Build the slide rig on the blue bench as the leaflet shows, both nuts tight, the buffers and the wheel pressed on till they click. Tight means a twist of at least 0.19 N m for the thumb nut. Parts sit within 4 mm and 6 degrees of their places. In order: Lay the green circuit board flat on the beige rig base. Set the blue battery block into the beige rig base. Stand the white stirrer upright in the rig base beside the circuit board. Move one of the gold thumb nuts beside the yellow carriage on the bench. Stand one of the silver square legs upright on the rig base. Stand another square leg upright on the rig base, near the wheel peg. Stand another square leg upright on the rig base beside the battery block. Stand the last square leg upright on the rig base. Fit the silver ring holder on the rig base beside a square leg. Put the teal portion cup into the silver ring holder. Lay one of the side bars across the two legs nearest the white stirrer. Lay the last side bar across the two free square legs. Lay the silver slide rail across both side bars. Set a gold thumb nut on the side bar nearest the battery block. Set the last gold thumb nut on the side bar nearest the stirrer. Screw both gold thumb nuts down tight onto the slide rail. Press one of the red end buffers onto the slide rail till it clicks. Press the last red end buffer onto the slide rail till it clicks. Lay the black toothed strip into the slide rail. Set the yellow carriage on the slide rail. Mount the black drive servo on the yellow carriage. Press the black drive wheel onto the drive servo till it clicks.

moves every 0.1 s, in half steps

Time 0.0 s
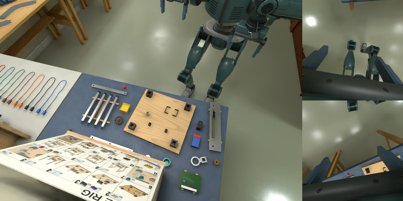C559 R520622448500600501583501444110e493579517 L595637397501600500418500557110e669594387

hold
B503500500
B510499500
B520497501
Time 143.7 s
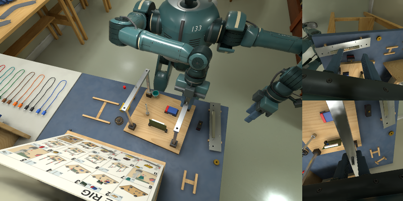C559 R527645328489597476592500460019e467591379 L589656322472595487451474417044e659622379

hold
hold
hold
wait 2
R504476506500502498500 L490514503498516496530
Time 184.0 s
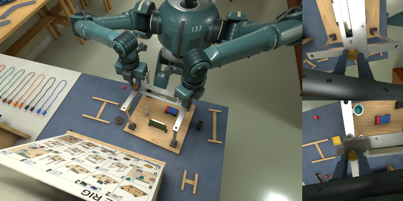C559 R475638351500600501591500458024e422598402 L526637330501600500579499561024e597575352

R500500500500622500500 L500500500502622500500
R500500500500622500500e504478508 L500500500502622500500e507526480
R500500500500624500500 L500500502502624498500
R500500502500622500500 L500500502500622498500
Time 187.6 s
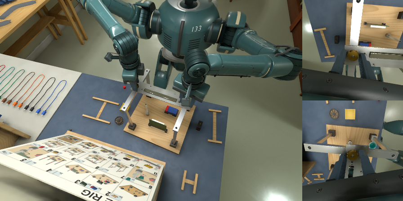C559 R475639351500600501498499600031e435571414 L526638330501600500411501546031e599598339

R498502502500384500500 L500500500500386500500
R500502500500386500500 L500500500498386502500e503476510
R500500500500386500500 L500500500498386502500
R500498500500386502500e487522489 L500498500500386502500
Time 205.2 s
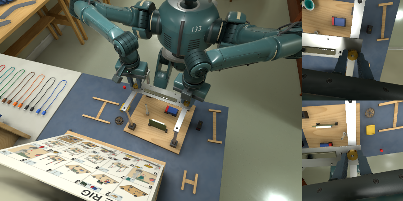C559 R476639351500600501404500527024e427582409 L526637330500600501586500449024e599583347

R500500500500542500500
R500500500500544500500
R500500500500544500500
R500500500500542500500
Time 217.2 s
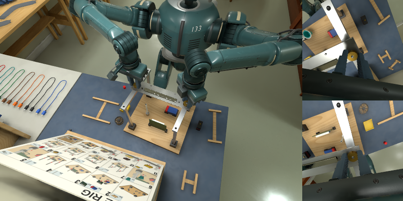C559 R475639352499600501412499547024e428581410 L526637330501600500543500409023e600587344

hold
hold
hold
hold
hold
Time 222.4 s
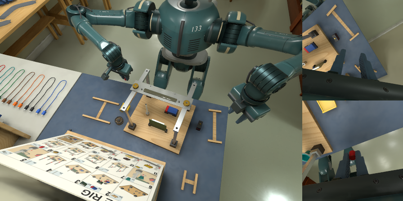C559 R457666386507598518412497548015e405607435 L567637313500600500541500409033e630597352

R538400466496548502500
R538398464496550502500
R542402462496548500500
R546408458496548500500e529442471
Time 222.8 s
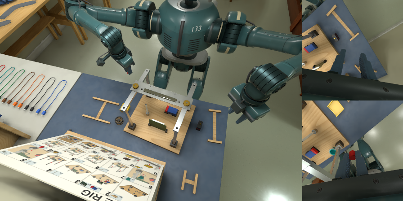C559 R466645379511599512435498576015e409597430 L567637313500600500541500409033e630597352

R557420449496548498500e540438460
R567434439496548498500
R576454432498550498500
R580472428498548496500
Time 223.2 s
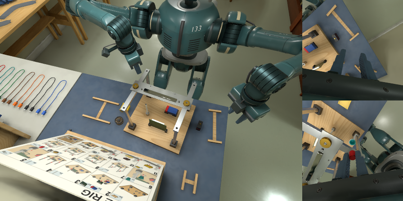C559 R480633366515599506465500594015e419585420 L567637313500600500541500409033e630597352

R584486424498548496500
R586496422498548494500
R586502422498550494500
R584502422498550494500
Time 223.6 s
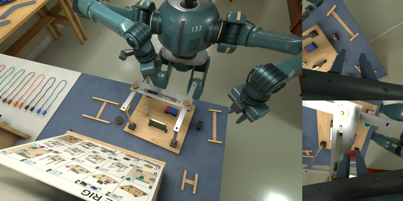C559 R499632350519598499500501600015e433579406 L567637313500600500541500409033e630597352

R584502422498548492500
R584502424498546492500
R576504430498542492500
R565508439498536492500
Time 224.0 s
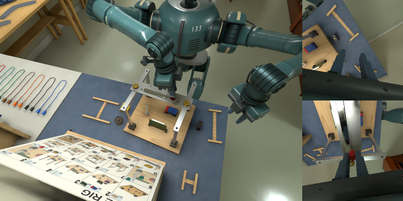C559 R516632336522597492532500595015e449576395 L567637313500600500541500409033e630597352

R542516460498524494500e543500476
R521522479500512498500
R506516492500506498500
R502508498
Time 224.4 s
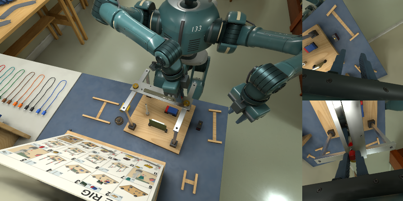C559 R521636332524597490540499592015e455577391 L567637313500600500541500409033e630597352

hold
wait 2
R498504500
R498506500
R498508500500500502500
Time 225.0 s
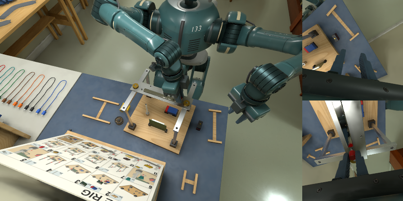C559 R520636332524597490540499592015e455577391 L567637313500600500541500409033e630597352

R498506500
R498508500
R498508500
R500508500
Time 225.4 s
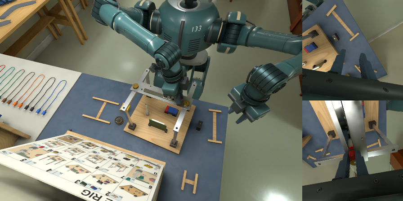C559 R520638332523597490540500592015e455578391 L567637313500600500541500409033e630597352

R500508500
R500510500
R500510500
hold
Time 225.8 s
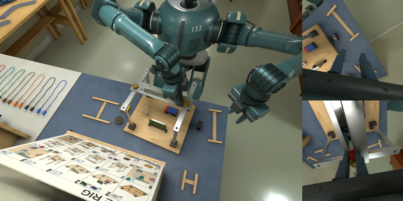C559 R520640332523597490540500592015e455578391 L567637313500600500541500409033e630597352

hold
R500506500
R500508500
R500512500
R500514500
R500518500
R500520500
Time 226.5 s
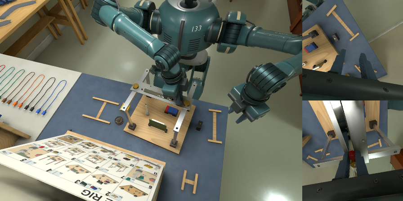C559 R520640332524597489540500592015e454578391 L567637314500600500541500409033e630597352

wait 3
R498514500
R498510500
R500506500
R500502500
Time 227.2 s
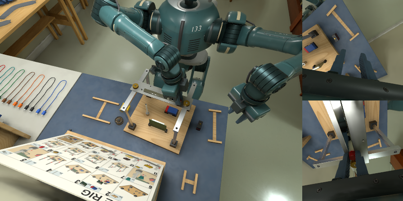C559 R520640332523597490540500592015e454578391 L567637313500600500541500409033e630597352

R500500500
hold
hold
R502500500500500500510
hold
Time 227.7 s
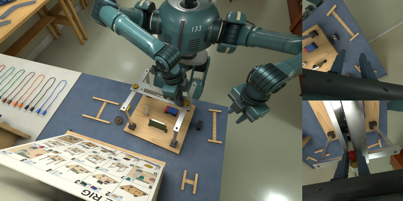C559 R520640332523597490540500592023e455578391 L567637313500600500541500409033e630597352

R500500500
hold
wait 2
R490478503
R476458505498502500510
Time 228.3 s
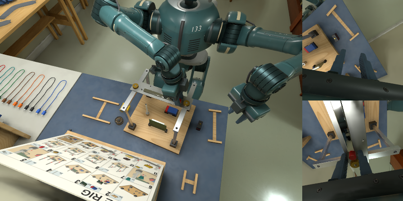C559 R519639332523597491540499592025e454578391 L567637313500600500541500409033e630597352

R438460499498508500500
R402478493498514502500
R378492488498520500500
R372498487496520500500
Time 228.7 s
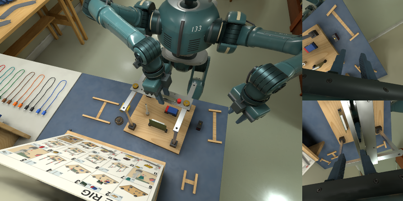C559 R502633330522597487548501588035e444577398 L567637313500600500541500409033e630597352

R367500485496522500500
R371500485498520500500
R369500485496522500500
R368500487496522500500
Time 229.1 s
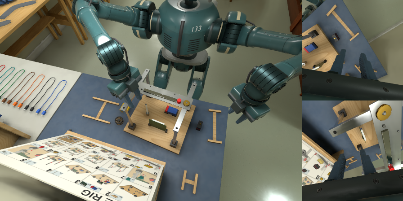C559 R474633326520596481561503579035e431580406 L567637313500600500541500409033e630597352

R368500487496522500500
R371500485496520500500
R369500485496520500500
R368500487496520498500e479518513
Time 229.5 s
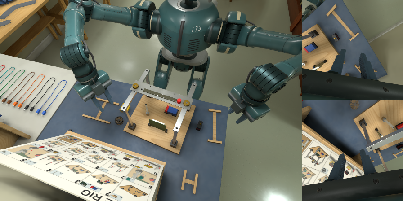C559 R447633323517595475572505569035e423585411 L567637313500600500541500409033e630597352

R366500487496522498500
R371500485496522498500
R371500485494522498500
R369504485494520498500
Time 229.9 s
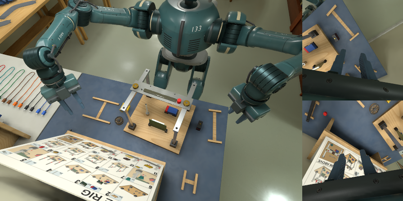C559 R419633319515594470582505557035e421590410 L567637313500600500541500409033e630597352

R374520488494520498500
R385540486494520498500
R411574487494522498500
R440604489494522496500
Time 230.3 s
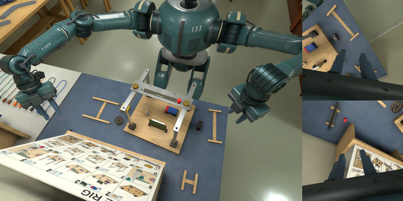C559 R395641317513593465590504544035e420600404 L567637313500600500541500409033e630597352

R468624494494520496500
R488628495494520496500
R498628496494520496500
R502628496494520496500
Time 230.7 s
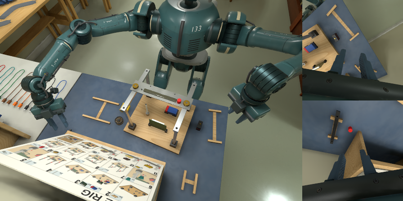C559 R391668316510591459595502530035e414610408 L567637313500600500541500409033e630597352

R500614498494516496500e490540507
R500596498494514496500
R502570492496510498500
R503548488
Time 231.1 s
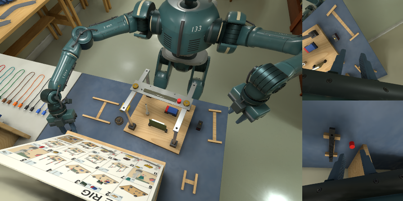C559 R392688315509589455598501520035e413618408 L567637313500600500541500409033e630597352

R503524490
hold
hold
hold
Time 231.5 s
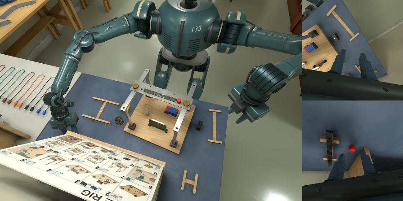C559 R392691314508589455598501520035e414620406 L567637313500600500541500409033e630597352

R500508496
R501520490
R503530484
R503532484
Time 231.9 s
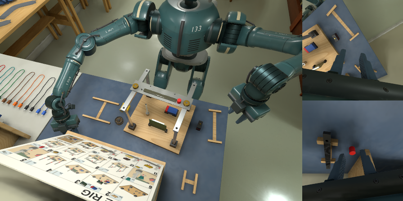C559 R392696312508589455598501520035e416623403 L567637313500600500541500409033e630597352

R501526486
R501518490
R502510494
R500504498
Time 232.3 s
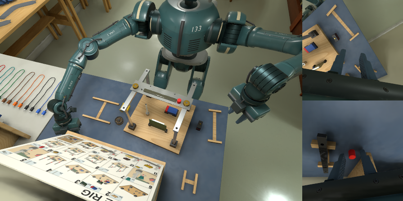C559 R393699310509589455598501520035e418627400 L567637313500600500541500409033e630597352

hold
R500500500500500500466
R500500500
hold
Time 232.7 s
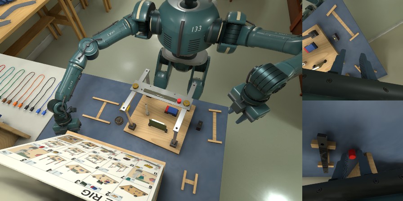C559 R393699310508589455598501520019e418627400 L567637313500600500541500409033e630597352

hold
hold
hold
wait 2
R500476500
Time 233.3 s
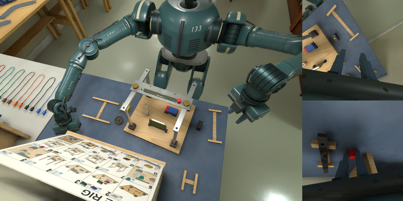C559 R393699310509589455598501520015e418627400 L567637313500600500541500409033e630597352

R498448502500498500500
R490418509502490500500
R485402515504482500500
R485388521504476500500
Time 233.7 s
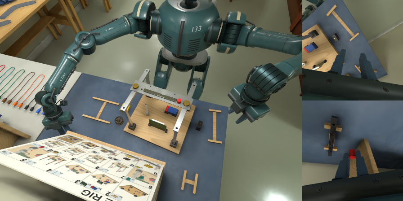C559 R390681312512590457596501528015e417620402 L567637313500600500541500409033e630597352

R495382526504474500500
R526390531504474500500
R562404537502472502500
R592430541502472500500
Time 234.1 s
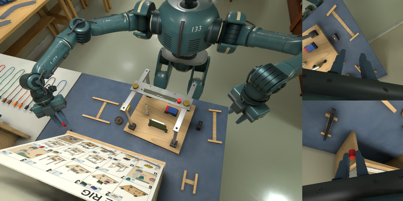C559 R397659319519591462589501546015e414608409 L567637313500600500541500409033e630597352

R610448540502472500500e483450561
R620460538502472498500e489458550
R620464538502472498500
R620466538502472498500
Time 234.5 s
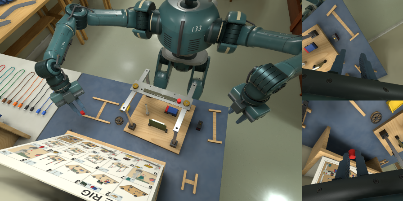C559 R422650328526591467578501563015e411599420 L567637313500600500541500409033e630597352

R624466536502472498500
R622466536500474498500
R622464536500472498500
R620464538500472496500
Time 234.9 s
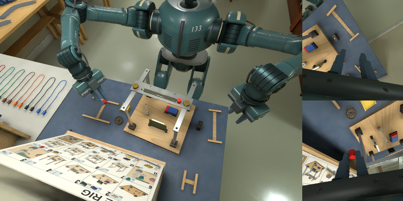C559 R447642336532591473564500577015e411595425 L567637313500600500541500409033e630597352

R622464536500472496500
R622464536498472496500
R618466536498474496500e518470491
R608470534498476496500
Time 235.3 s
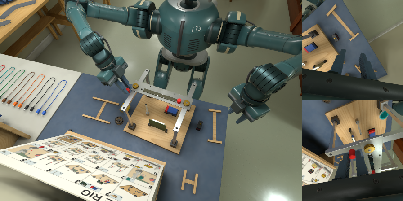C559 R471635344539590479548500588015e414589423 L567637313500600500541500409033e630597352

R591478529498480496500
R561496519498488496500
R532512510500494498500
R512514503
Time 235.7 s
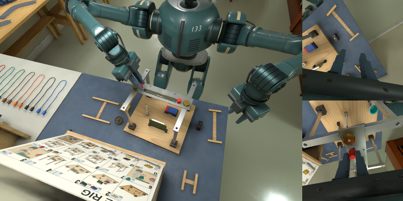C559 R483635348542589482541499591015e417587421 L567637313500600500541500409033e630597352

hold
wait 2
R498502500
R498504500
R500506500
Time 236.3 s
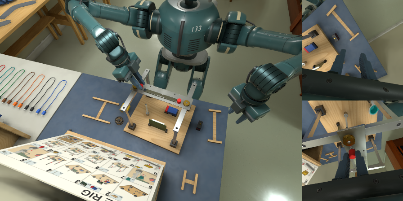C559 R482635348542589482541499591015e417587421 L567637313500600500541500409033e630597352

R500506500
R500508500500500502500
R498508500
R500508500
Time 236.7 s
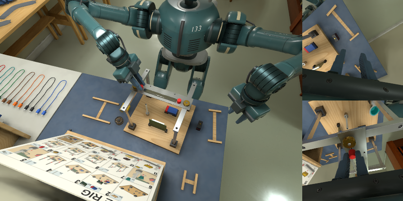C559 R482637348542589482541500591015e417587421 L567637313500600500541500409033e630597352

R500508500
R500510502
R500510500
R500508500
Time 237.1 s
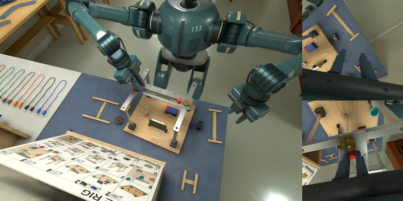C559 R482639348542589482541500591015e416588420 L567637313500600500541500409033e630597352

hold
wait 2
R500506500
R500508500
R498512500
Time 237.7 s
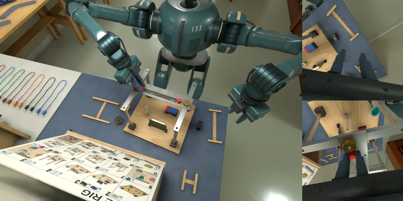C559 R483639348542589481541500591015e416588421 L567637313500600500541500409033e630597352

R498514500
R500516500
R500520500
hold
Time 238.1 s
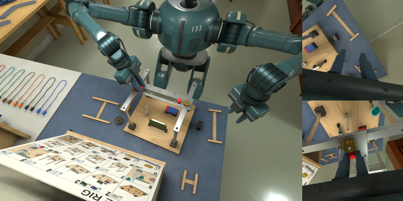C559 R483639348542588480541501591015e416589421 L567637314500600500541500409033e630597352

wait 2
R500514502
R500510502
R502504502
R502502502
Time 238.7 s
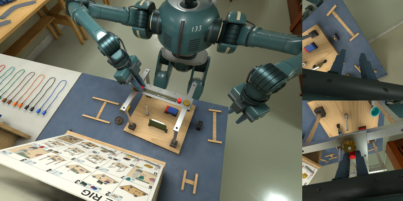C559 R483639348542589481541500591015e416589421 L567637313500600500541500409033e630597352

R502500502
hold
hold
hold
R500500500500500500510
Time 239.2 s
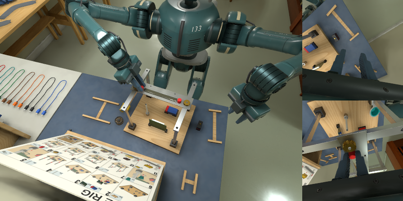C559 R483639348542589481541500591016e416588421 L567637313500600500541500409033e630597352

hold
hold
hold
hold
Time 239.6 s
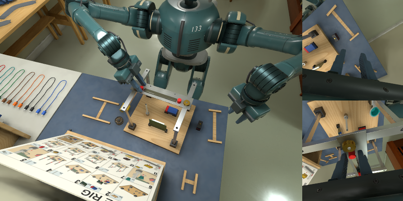C559 R483639348542589481541500591025e416588421 L567637313500600500541500409033e630597352

hold
hold
R488482503498498500500
R470466504496494504505
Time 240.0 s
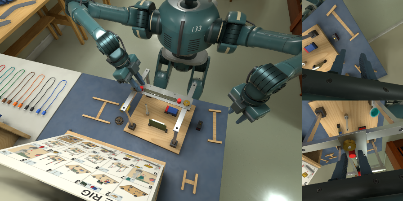C559 R481637349542589481540501592025e416588421 L567637313500600500541500409033e630597352

R438476495488486509500
R413500480479476517500
R395522471475470523500
R394528467475468527500
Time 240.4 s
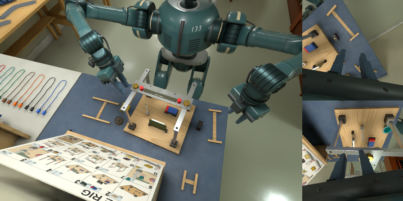C559 R463637344535590474522519596030e412592426 L567637313500600500541500409033e630597352

R392530466475466529500e485524517
R392528466475466529500
R392528466474464531500
R390530466476464533500
